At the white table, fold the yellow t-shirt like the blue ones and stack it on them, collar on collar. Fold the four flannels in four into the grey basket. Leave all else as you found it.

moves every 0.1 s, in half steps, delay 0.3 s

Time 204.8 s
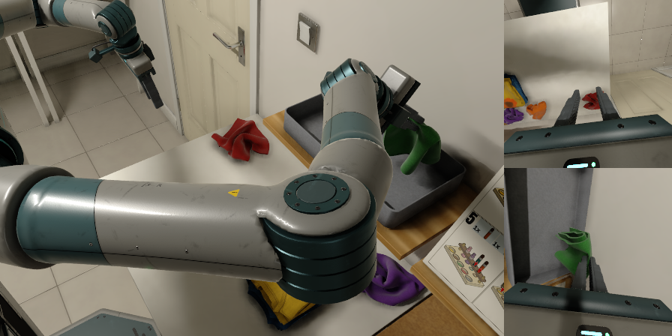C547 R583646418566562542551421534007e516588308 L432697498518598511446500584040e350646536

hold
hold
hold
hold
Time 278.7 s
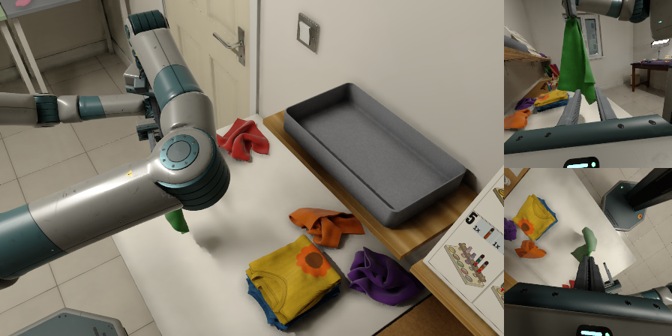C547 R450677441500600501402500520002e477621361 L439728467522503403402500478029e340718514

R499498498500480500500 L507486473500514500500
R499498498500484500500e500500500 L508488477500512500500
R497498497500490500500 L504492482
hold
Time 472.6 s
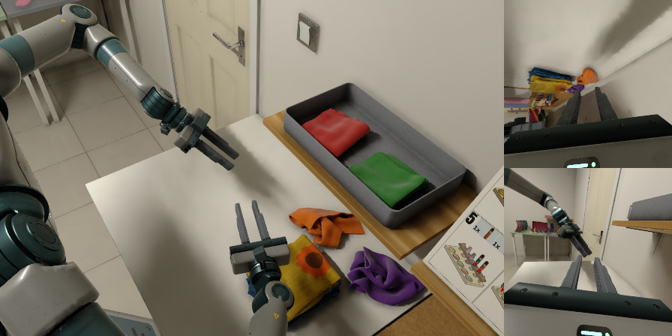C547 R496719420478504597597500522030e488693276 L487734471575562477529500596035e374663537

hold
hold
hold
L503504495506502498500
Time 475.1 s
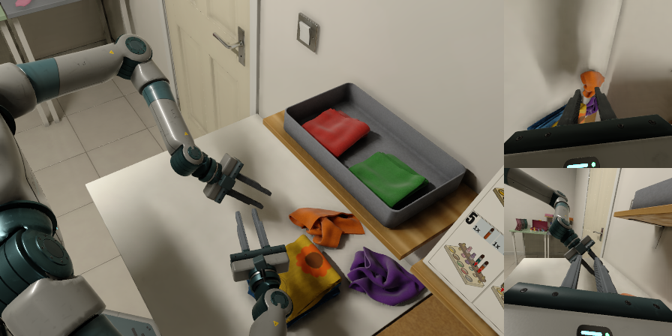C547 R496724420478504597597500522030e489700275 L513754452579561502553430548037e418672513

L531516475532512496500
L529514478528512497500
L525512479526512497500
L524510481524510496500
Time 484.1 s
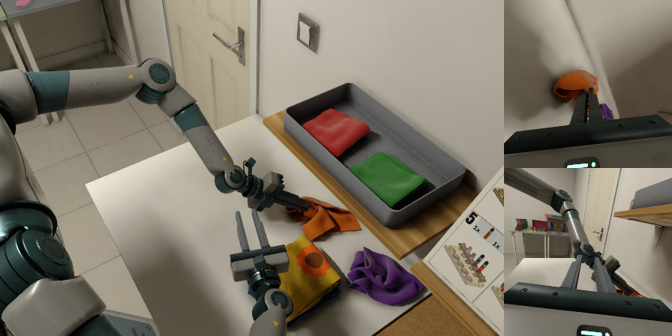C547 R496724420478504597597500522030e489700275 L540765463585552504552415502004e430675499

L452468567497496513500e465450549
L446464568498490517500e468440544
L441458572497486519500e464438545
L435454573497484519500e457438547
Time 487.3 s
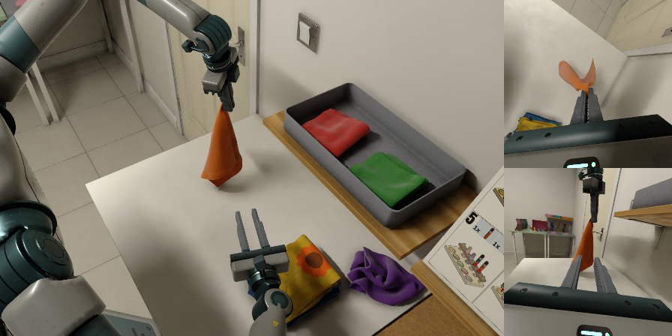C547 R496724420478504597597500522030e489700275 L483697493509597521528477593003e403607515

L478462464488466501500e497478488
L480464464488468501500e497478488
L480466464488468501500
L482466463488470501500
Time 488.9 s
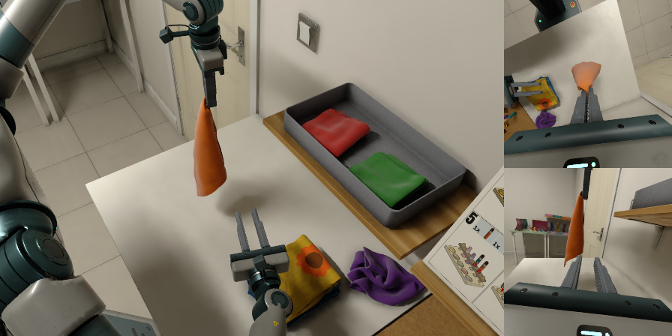C547 R496724420478504597597500522030e489700275 L474677469500600501464499593003e400595510

hold
hold
hold
B496503500
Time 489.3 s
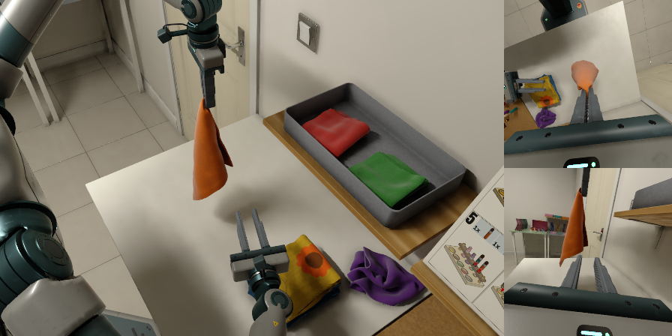C547 R496724420478504597597500522030e489700275 L473676468500600500462500592003e400594509

B486509500
B473518499
B461526499
B454532498
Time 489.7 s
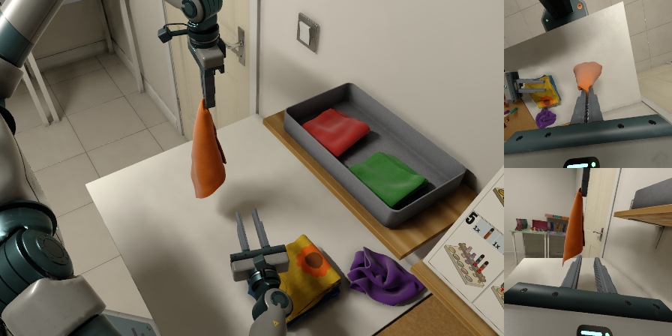C547 R496724420478504597597501522030e486700275 L473676468499600500462500592003e397594509

B451533498
R500500500500502500500 B455531498
B462525499
B474517499
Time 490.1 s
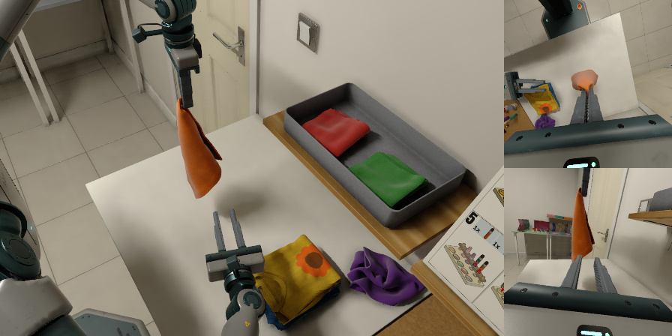C547 R472723420478504597598500522030e464700275 L449675468500600500462500592003e376594510

R506502500 B488508500
hold
hold
hold
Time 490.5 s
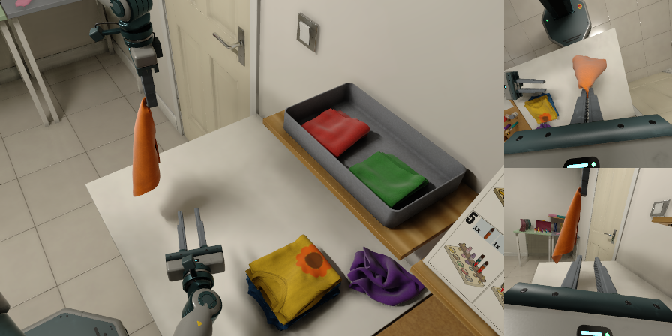C547 R459723420479504598598500521030e450700275 L435676468500600500462500593003e364594510

hold
hold
hold
hold
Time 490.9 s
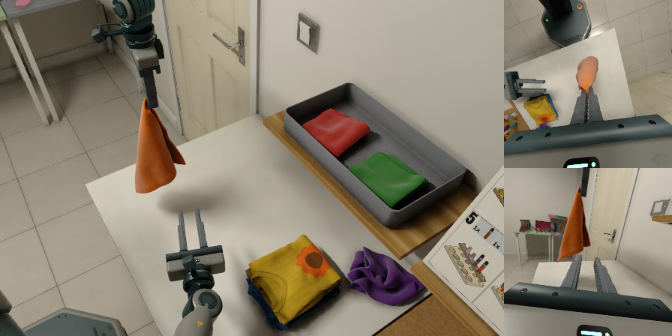C547 R460724420479503598598501521030e450700275 L437676468499600500462500593003e364594510

L501502502500498500500
hold
hold
hold
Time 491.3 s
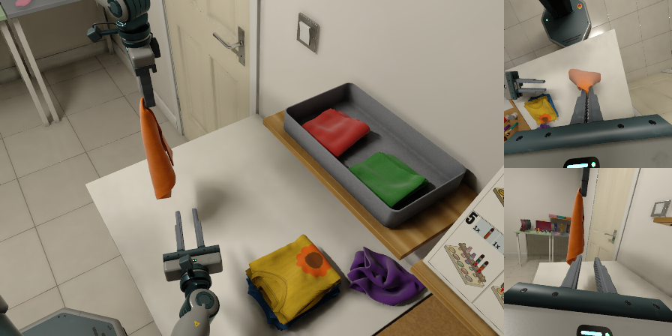C547 R459724420479504598598500521030e450700275 L436676468500600500462500593003e363594510

hold
hold
hold
hold
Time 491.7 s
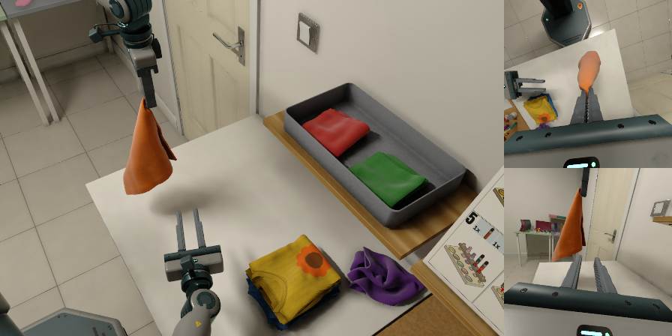C547 R459724420479503598598500521030e450700275 L436676468500600500462500592003e363594510

hold
hold
hold
hold
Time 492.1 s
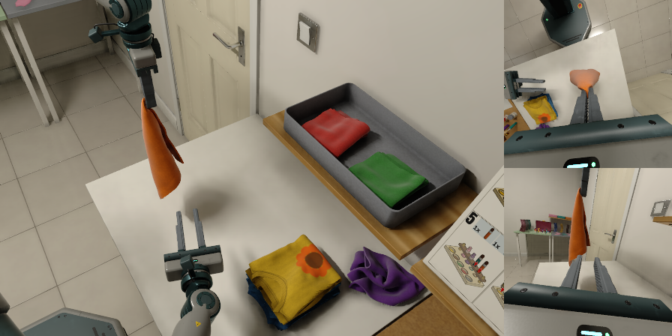C547 R459724420479504598598500521030e450700275 L437676468500600500462500592003e363594510

hold
hold
hold
hold
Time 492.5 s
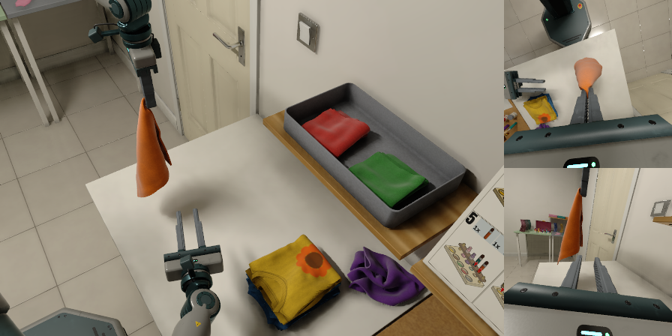C547 R459724420479503598598500521030e450700275 L437676468500600500462500592003e363594510

hold
hold
hold
hold
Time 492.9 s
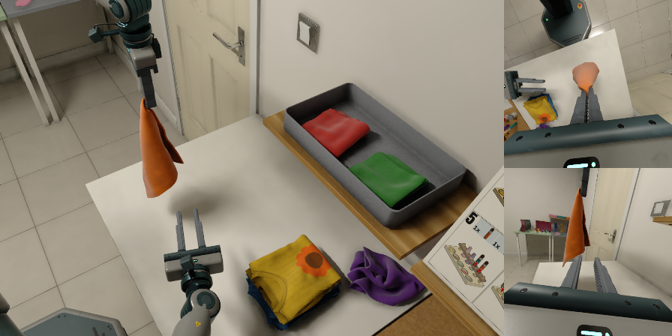C547 R459724420479503598598500521030e450700275 L437676468500600500462500592003e363594510

hold
hold
hold
hold
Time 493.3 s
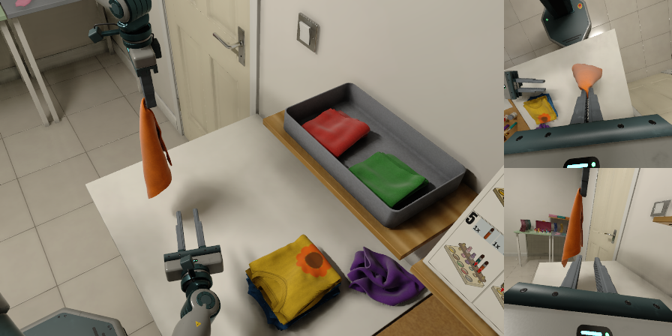C547 R459724420479503598598500521030e450700275 L437676468500600500462500592003e363594510

hold
hold
hold
hold
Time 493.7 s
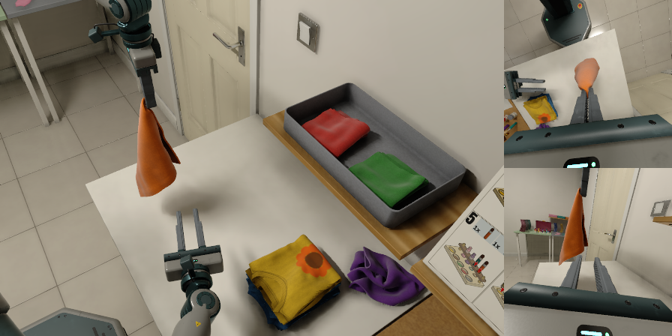C547 R459724420479503598598500521030e450700275 L437676468500600500462500592003e363594510

hold
hold
hold
hold
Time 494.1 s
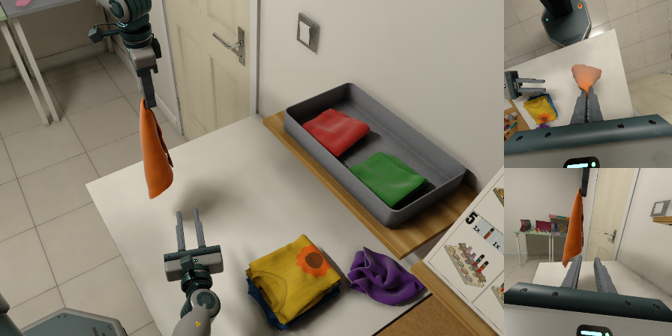C547 R459724420479503598598500521030e450700275 L437676468500600500462500592003e363594510

hold
hold
hold
hold
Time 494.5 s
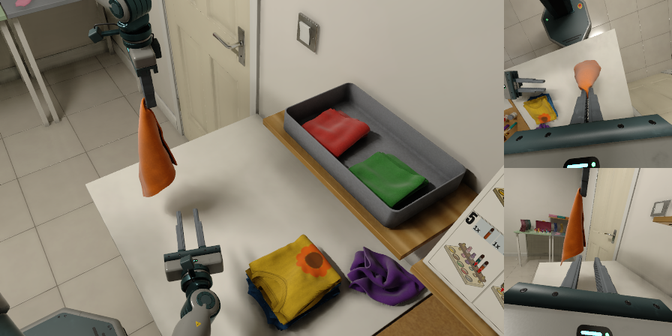C547 R459724420479503598598500521030e450700275 L437676468500600500462500592003e363594510

hold
hold
hold
hold
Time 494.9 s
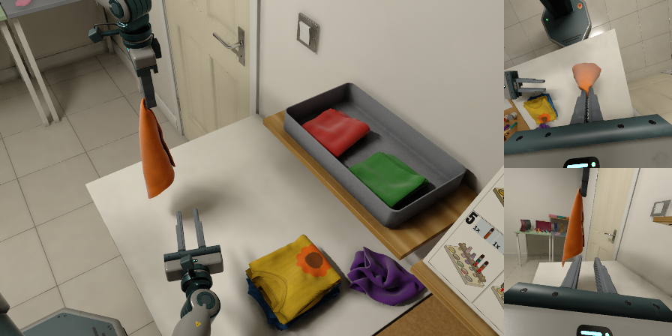C547 R459724420479503598598500521030e450700275 L437676468500600500462500592003e363594510

hold
hold
hold
hold
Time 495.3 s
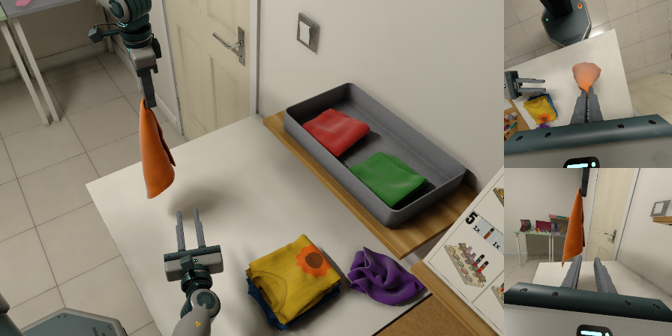C547 R459724420479503598598500521030e450700275 L437676468500600500462500592003e363594510

hold
hold
hold
hold
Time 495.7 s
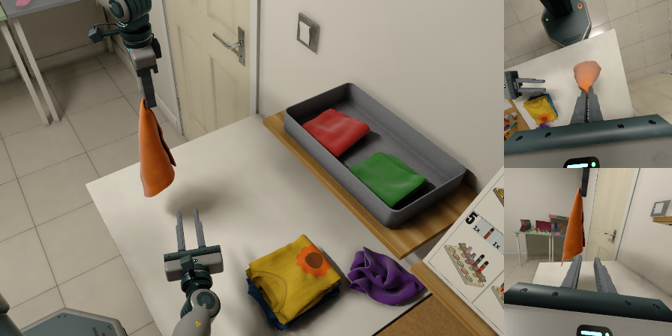C547 R459724420479503598598500521030e450700275 L437676468500600500462500592003e363594510

hold
hold
hold
hold
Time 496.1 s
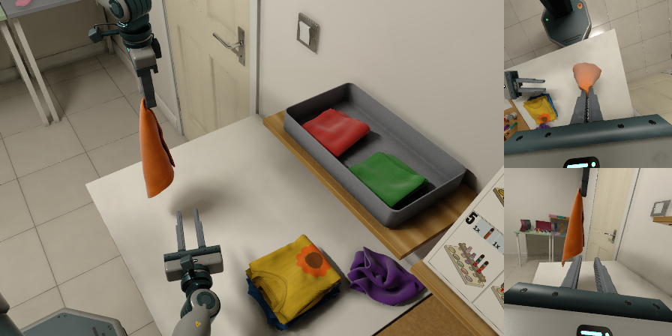C547 R459724420479503598598500521030e450700275 L437676468500600500462500592003e363594510

hold
hold
hold
hold
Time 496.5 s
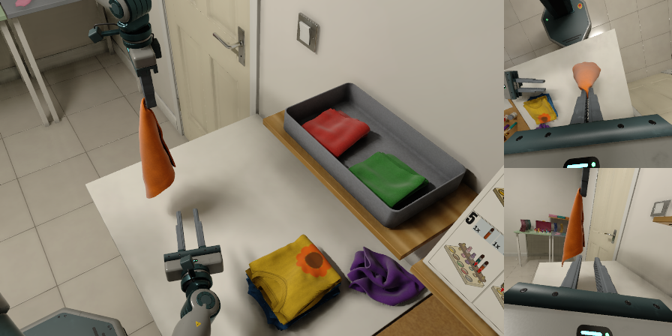C547 R459724420479503598598500521030e450700275 L437676468500600500462500592003e363594510

hold
hold
hold
R497498503500498500500 L496498501500504500500
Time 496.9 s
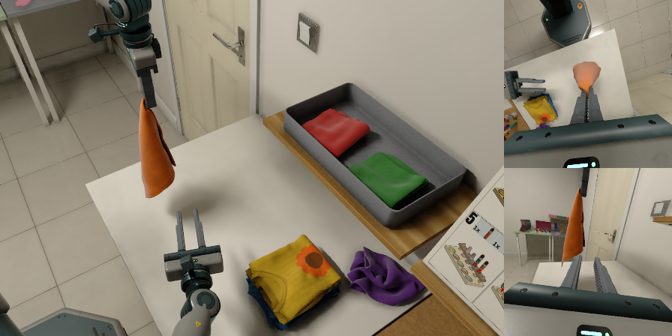C547 R459724420479503598598500521030e450700275 L437676468500600500462500592003e363594510

R495500505500496500500 L498498499500510500500
R496500507500494500500 L498498499500516500500
R494500510500494500500 L498498499500518500500
R497500511500494500500 L498498499500520500500
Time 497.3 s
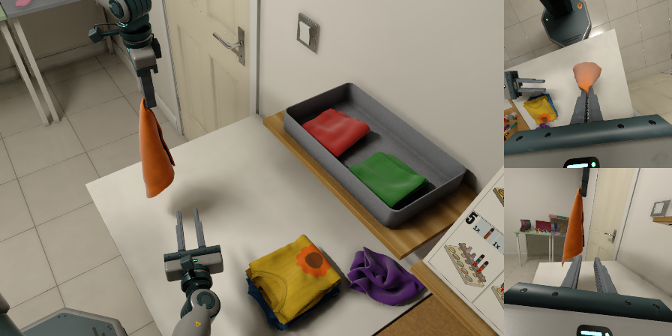C547 R459724420479503598598500521030e451700276 L436676468500600500463500593003e363594510

R495500512500492500500 L496498499500522500500
R495502512499490498500 L496498499500526500500
R493500512499490498500 L496500499500528500500
R493502514500490500500 L498500499500530500500
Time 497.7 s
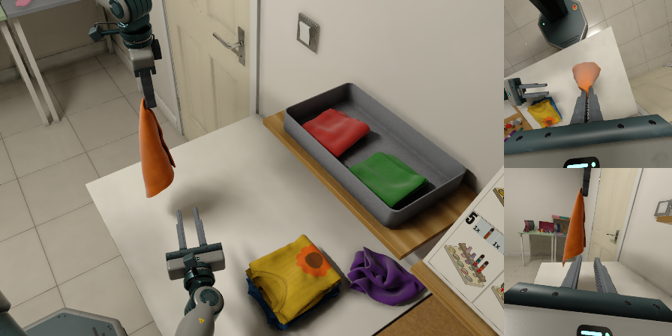C547 R459724422474503597597501525030e452701278 L437676468500600500474500597003e364595510

R493502514500490500500 L498498499499530498500
R494502516500490500500 L498498499499532498500e505508503
R494502516499490498500 L498498499500534500500
R494500516500488500500 L498498499500536500500
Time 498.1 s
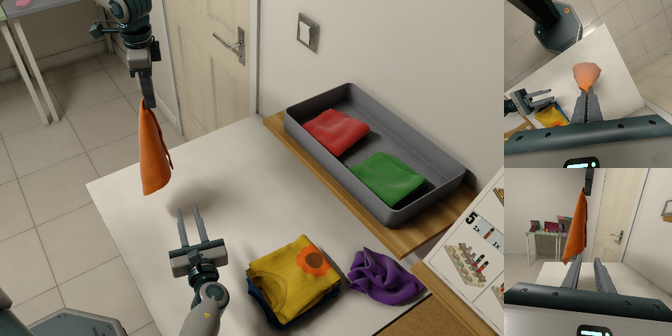C547 R458725424470503595595500530030e455701282 L437676468500600500488500599003e365597511

R494502516500488500500 L497498497500536500500
R496502516500488500500 L498498499500536500500
R492502517499488498500 L498498499500536500500
R492502517499488498500 L498498499500536500500
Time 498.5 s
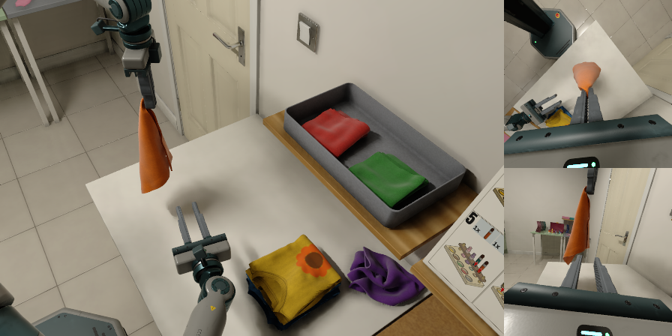C547 R458725427463503593593500537030e457702286 L437676467500600500510500599003e365598512

R494502516500488500500 L497498497500536500500
R494502516500488500500 L497498497500536500500e506510500
R494502516500488500500 L497500497500536500500
R494504516499488498500 L498498499500534500500
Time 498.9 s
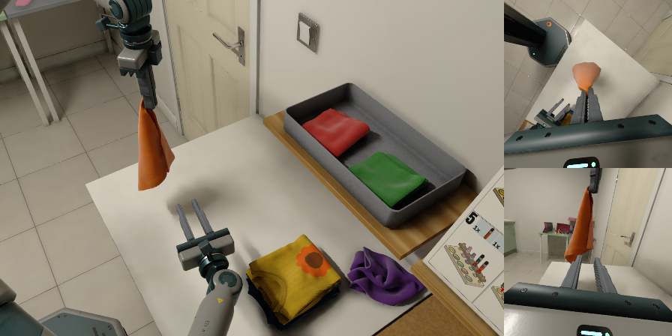C547 R457726429457503590590500543030e459702291 L437676467500600500528500596003e366601513

R494504516500488500500 L498498499500534500500
R494502516500488500500 L498498499500532500500
R493502514500488500500 L498498499500532500500
R493500514499490498500 L498498499500530500500
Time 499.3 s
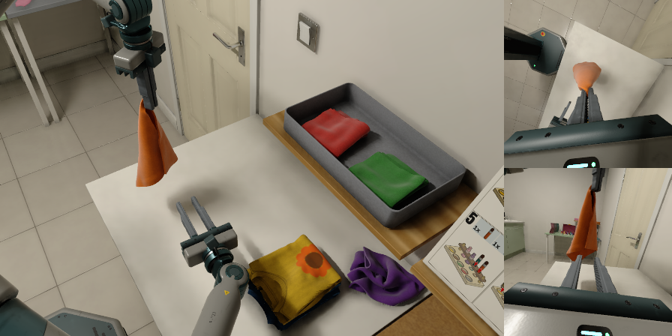C547 R457727432451503587587500549030e461703296 L437676466500600500547500589003e366602513

R495500514499490498500 L498498499499530498500
R495502512500492500500 L498498499499528498500
R495502512500490500500 L496498499500526500500e504506501
R495502512500492500500 L496498499500524500500
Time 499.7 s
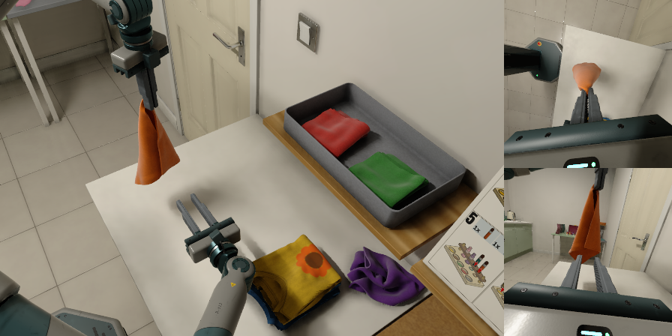C547 R456727434445503584584500555030e463704301 L437676466500600500562500579003e367604514

R496500509499492498500 L497498497500522500500
R494500510500494500500 L497498497500520500500
R496500507500494500500 L498498499500518500500
hold
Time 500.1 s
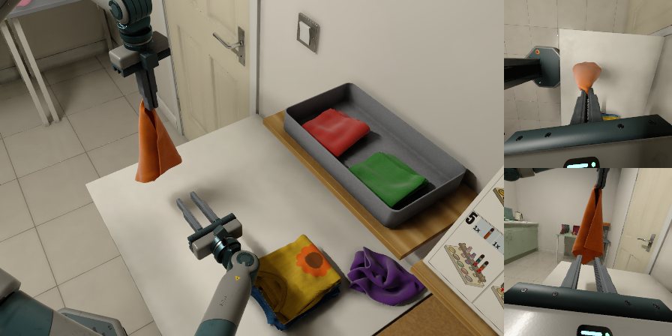C547 R456728436441503580580500559030e464704306 L437676466500600500574500568003e367604514

hold
hold
hold
hold
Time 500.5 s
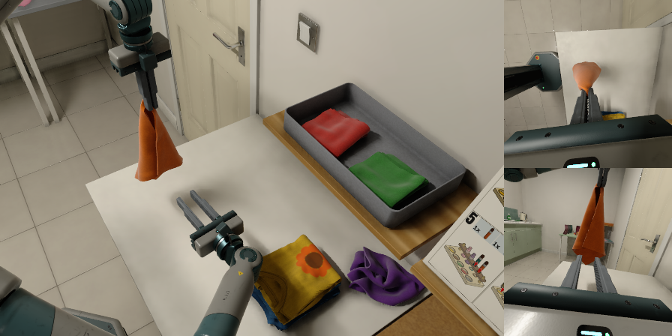C547 R456728437439503579579500561030e465705308 L437676466500600500579500562003e368605514

hold
hold
hold
hold
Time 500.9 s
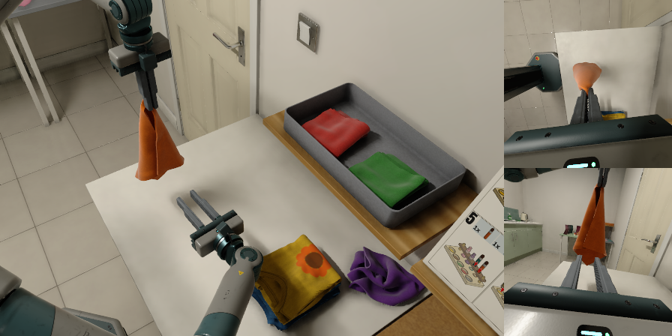C547 R456728437439503579579500561030e465705308 L437676466500600500579500562003e368605514

hold
hold
hold
hold
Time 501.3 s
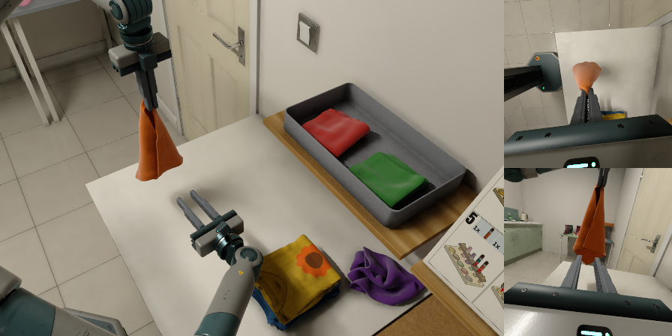C547 R456728437439503579579500561030e465705308 L437676466500600500579500562003e368605514

hold
hold
hold
hold
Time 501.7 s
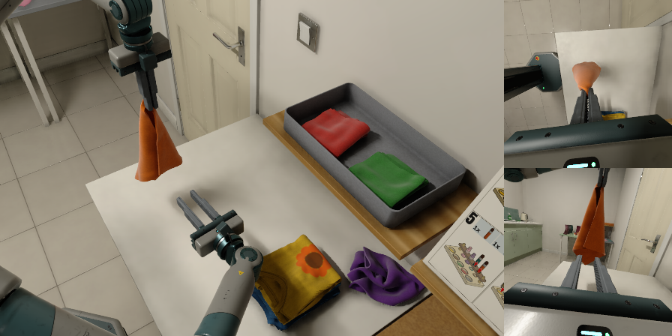C547 R456728437439503579579500561030e465705308 L437676466500600500579500562003e368605514

hold
hold
hold
hold
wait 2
